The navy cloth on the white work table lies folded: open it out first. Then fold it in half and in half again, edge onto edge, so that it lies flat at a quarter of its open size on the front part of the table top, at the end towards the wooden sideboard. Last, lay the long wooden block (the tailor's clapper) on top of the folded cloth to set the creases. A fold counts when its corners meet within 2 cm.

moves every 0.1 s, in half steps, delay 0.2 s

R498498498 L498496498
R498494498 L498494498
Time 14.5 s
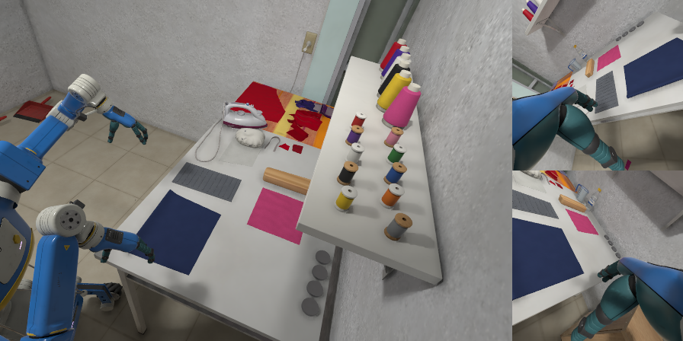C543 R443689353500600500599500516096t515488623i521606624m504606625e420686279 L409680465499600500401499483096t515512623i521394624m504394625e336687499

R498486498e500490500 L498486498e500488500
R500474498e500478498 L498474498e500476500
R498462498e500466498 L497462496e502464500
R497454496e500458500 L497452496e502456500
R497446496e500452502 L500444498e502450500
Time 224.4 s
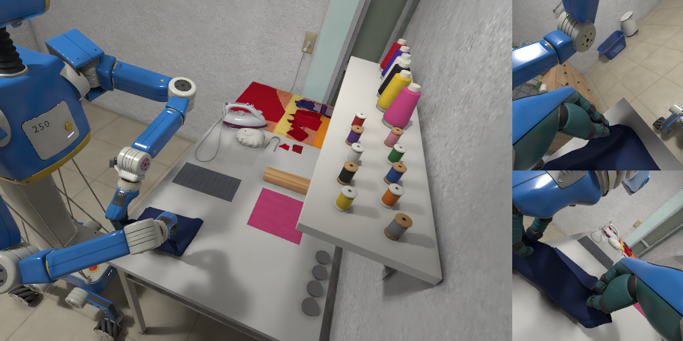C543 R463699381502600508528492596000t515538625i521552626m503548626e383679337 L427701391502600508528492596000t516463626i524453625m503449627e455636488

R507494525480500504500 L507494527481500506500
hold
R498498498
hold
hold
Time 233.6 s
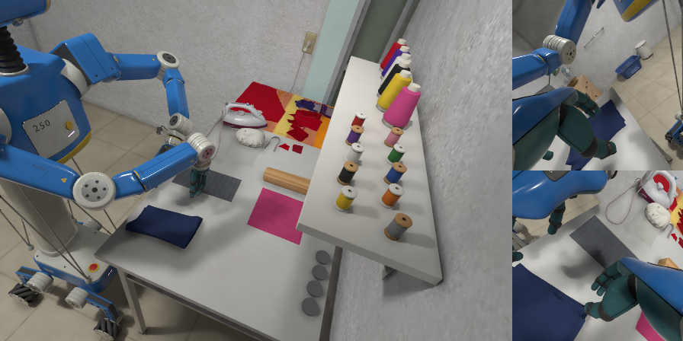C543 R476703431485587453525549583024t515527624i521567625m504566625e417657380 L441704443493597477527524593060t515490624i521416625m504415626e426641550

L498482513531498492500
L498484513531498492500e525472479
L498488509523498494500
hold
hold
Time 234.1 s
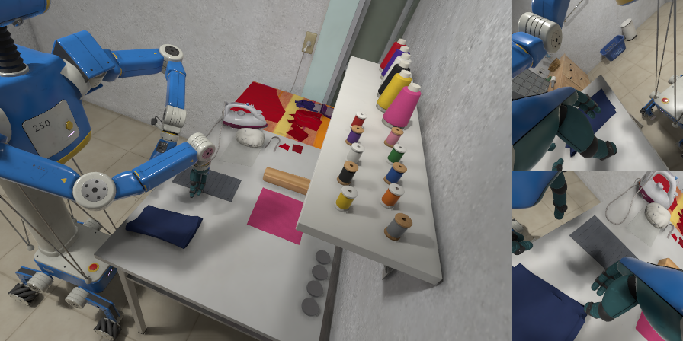C543 R476703431485587453525549583024t515527624i521567625m504566625e417657380 L442700449501600506525494597061t515491624i521416625m504415626e432632546

hold
L487514472492488500500t500494500i500505500m500505500
L478532445484476499500
L471542432482472501500i500505500m500505500
L468544429480472502500t500496500i500505500m500505500
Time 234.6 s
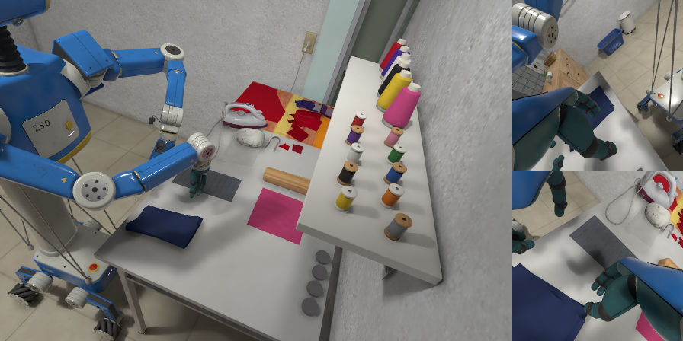C543 R476703431485587453525549583024t515527624i521567625m504566625e417657380 L441701447503600508521492597059t515490624i521416625m504416626e434633545

L466544429480472500500i500502500m500501500
L467544433480472500500t501492499i500506499m500503499
L470542438482474499500t500498500i500502500
L476540446486478499500t500491499i500507499m500505499
L482538461492488500500t500502500i500498500m500501500
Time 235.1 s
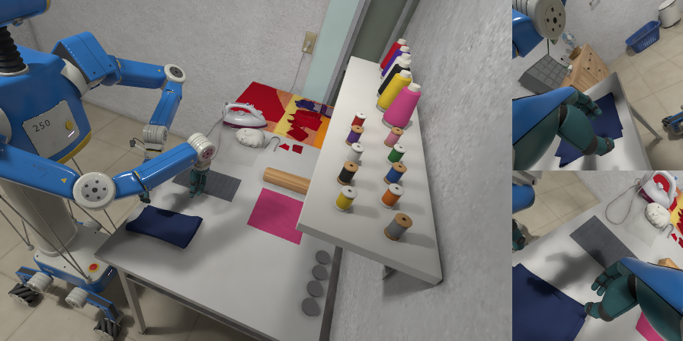C543 R476703431485587453525549583024t515527624i521567625m504566625e417657380 L433713429501600491496509600045t515483624i521423625m504422625e434653538

L489534476i500498500
L494520489i500496501m500498501
L497506494
L498500498
hold
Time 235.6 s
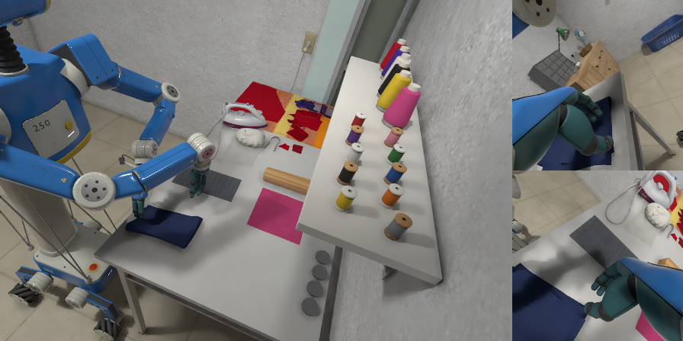C543 R476703431485587453525549583024t515527624i521567625m504566625e417657380 L429723419502599485486515598042t515481624i521424625m504424625e429669533

L498498500
L502502502
L507506503
L505508503
L500506500
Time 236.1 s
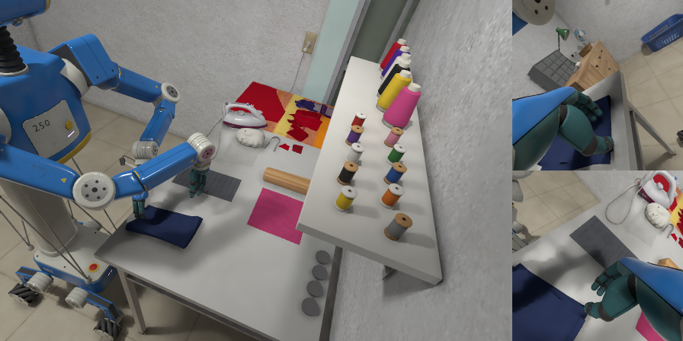C543 R476703431485587453525549583024t515527624i521567625m504566625e417657380 L430724420502599485486515598044t515482624i521423626m504423626e429669533

L498504498
L498500498
hold
Lt500501501
hold
hold
L498502500
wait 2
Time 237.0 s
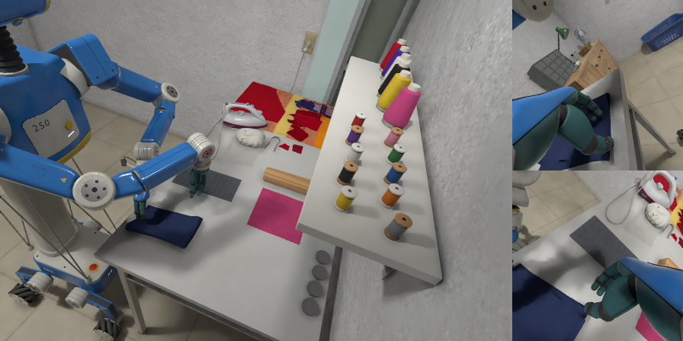C543 R476703431485587453525549583024t515527624i521567625m504566625e417657380 L431725420502599485486515598043t515482625i521423626m504423626e429669533

L500502498t500502500
hold
hold
Lt499502500
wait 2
L498502498504500499500
L498504498510500500500
L500504498513500502500
L502504498513500502500
hold
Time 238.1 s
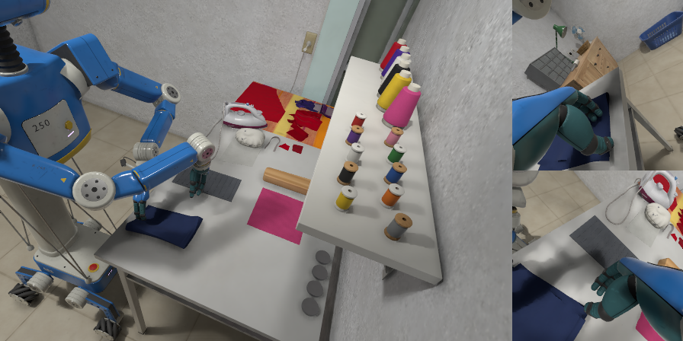C543 R476703431485587453525549583024t515527624i521567625m504566625e417657380 L431725420502599488486512598044t515482624i521423626m504423626e430669531

L498502498t500502500
Lt500502500
hold
hold
L498502498506500501500
L498504498513500502500
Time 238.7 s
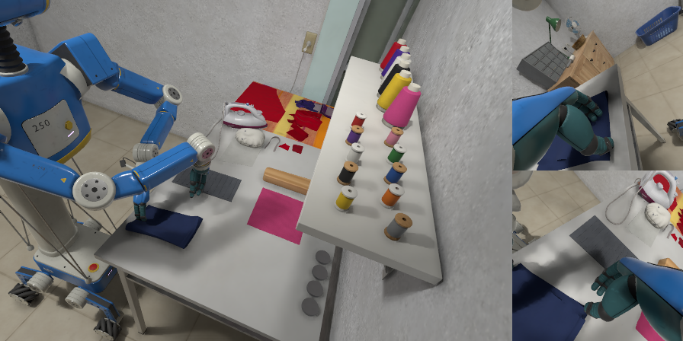C543 R476703431485587453525549583024t515527624i521567625m504566625e417657380 L431726420501600494486506599045t515483624i521423626m504423626e432669529

hold
Lt500500501
Lt500499500
hold
hold
L498504500498500500500t500499500
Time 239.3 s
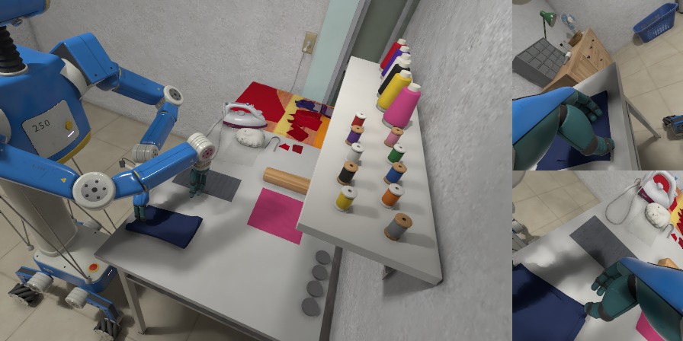C543 R476703431485587453525549583024t515527624i521567625m504566625e417657380 L431726420501600499486501599045t515484625i521424626m504424625e434669526

L498504500496500499500
hold
L498504500498500500500
L498504500
hold
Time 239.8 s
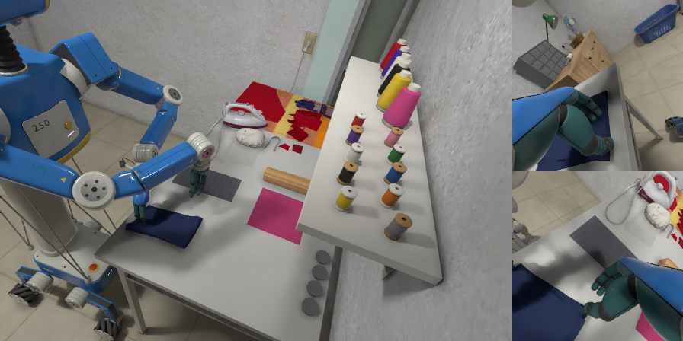C543 R476703431485587453525549583024t515527624i521567625m504566625e417657380 L431726420501600497486503599044t515483624i521424626m504423625e433669527

Lt501500500
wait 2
L497504494500504500500t501507500i500495500m500494500
L495504493500510500500t501508500m500493500
L494504491500512500500t501508500m500492500
L495504495500510500500
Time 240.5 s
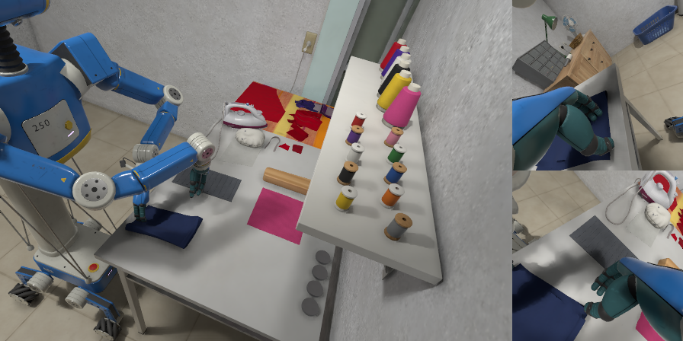C543 R476703431485587453525549583024t515527624i521567625m504566625e417657380 L431726419501600497488503599048t515485624i521421626m504421625e433668527

L495504497t501505501
hold
Lm500499500
Lm500502500
Lt501495500i500504500
Lt501487498i500508499m500504499
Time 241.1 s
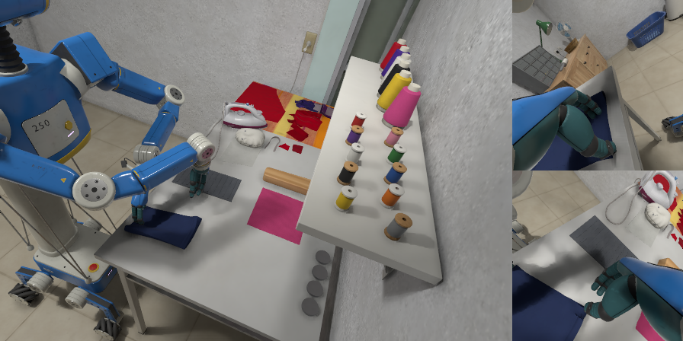C543 R476703431485587453525549583024t515527624i521567625m504566625e417656380 L430726418501600497494503600058t515490625i521419626m504415625e435667525

Lt501480497i499512498m500506499
Lm500506499
Lt501491499m500505500
Lt500499500i500503500m500505500
Lt500502501
